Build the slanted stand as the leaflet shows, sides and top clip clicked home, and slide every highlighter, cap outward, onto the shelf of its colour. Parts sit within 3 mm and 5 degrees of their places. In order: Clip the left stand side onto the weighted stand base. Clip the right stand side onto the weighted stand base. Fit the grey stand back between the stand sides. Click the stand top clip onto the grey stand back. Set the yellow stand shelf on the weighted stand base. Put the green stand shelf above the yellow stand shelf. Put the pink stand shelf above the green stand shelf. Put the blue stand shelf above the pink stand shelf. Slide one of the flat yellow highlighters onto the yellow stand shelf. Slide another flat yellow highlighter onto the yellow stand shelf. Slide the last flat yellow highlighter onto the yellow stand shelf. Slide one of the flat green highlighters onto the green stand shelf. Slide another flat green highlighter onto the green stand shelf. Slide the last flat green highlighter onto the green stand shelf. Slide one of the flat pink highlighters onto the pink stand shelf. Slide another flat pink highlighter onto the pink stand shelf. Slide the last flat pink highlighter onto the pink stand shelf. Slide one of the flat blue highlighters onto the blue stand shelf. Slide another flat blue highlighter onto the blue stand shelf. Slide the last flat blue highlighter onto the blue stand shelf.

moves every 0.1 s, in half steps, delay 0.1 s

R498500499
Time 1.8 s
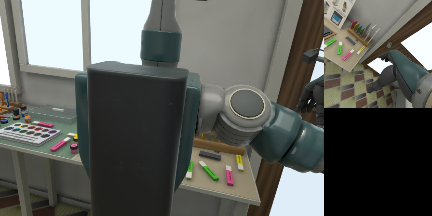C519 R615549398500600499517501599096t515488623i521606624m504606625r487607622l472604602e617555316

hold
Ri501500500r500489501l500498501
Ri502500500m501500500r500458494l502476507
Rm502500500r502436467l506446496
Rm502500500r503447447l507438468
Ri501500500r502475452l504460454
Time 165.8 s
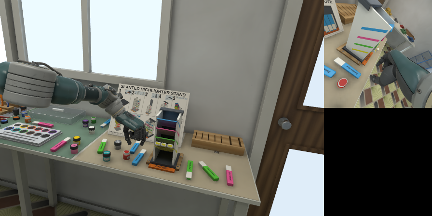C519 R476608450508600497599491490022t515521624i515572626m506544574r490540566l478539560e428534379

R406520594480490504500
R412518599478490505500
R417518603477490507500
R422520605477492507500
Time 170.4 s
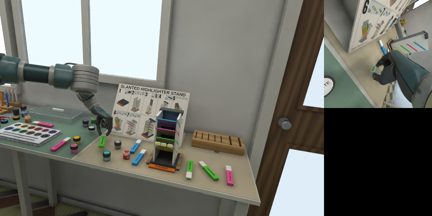C519 R435620498503593463600500508010t515529624i518563625m506545563r490541557l478541552e434541440

R485396445499498502500i501479492r499501499l500501499e518462436
R482400424
R480408417
R480414423498502499500
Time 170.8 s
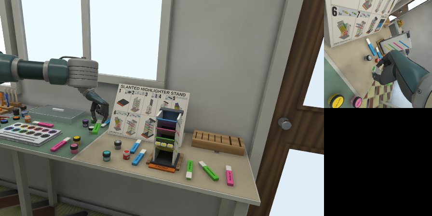C519 R432599484503593464600501509010t515529624i515563625m506545563r490542556l478542551e437535424

R482434442
R485456460
R490474478
R493488490e498480490
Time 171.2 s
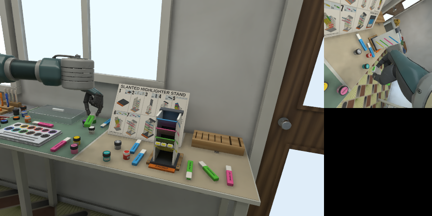C519 R430588475503593463600500509010t515529624i515563625m506545563r490542556l478542551e437532415

R497496497e499486497
hold
hold
hold
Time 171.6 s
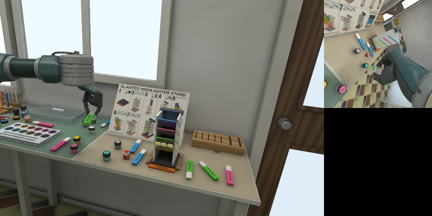C519 R430587474503593463600500508010t515529624i515563625m506545563r490542556l478542551e437530415

B500499499
B500496498
B500492496
B500488494
B500483491
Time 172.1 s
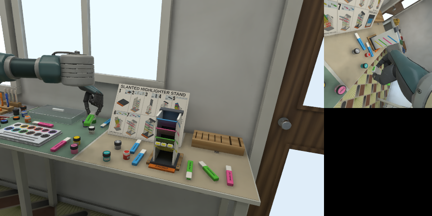C519 R432587473503593462600500508010t515529624i515563625m506545563r490542556l478542551e440530413

B500479489
B500476487
B500473486
B500469484
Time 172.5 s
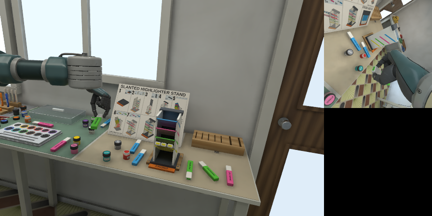C519 R444588466501593462600500504010t515529624i515563625m506545563r490542556l478542551e450530405

B500465482
B500462480
B500460478
B499458477
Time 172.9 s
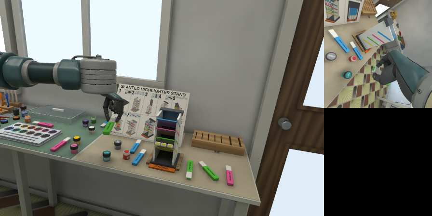C519 R461588455499593462600500499010t515529624i515563625m506545563r490542556l478542551e465530393

B499456476
B499453476
B500451474
B500450473
